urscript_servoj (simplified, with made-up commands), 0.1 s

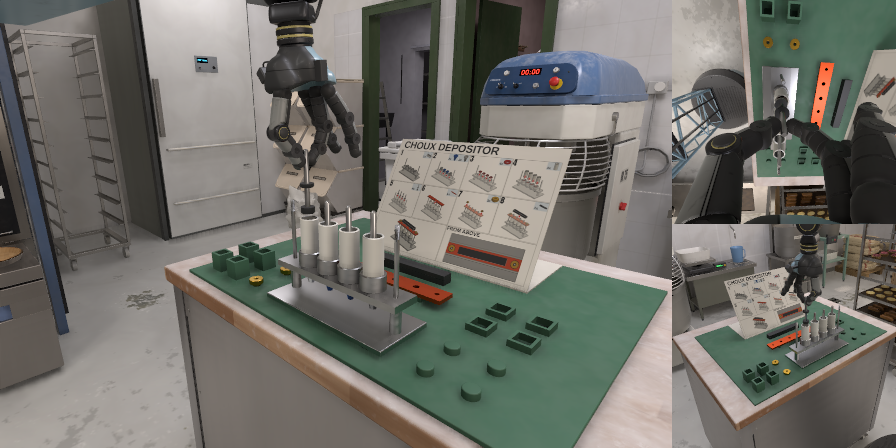R joints -28 40 -4 123 3 14 33, 557 215 1186, 6 -1 -100, 98 -18 6, 4, tips 0 -15 175, 30 103 173, 0 12 177, -30 95 175. Torso joints 895. Camera -15 -260 1277, 78 56 -28, 58 -82 -2
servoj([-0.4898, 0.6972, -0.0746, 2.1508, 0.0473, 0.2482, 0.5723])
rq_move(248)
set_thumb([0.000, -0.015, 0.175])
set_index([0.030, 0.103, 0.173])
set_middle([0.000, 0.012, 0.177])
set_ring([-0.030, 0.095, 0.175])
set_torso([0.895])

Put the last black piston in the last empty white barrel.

servoj([-0.4869, 0.6995, -0.0725, 2.1502, 0.0475, 0.2454, 0.5705])
rq_move(255)
set_thumb([0.000, -0.002, 0.170])
set_index([0.030, 0.108, 0.170])
set_middle([0.000, -0.009, 0.168])
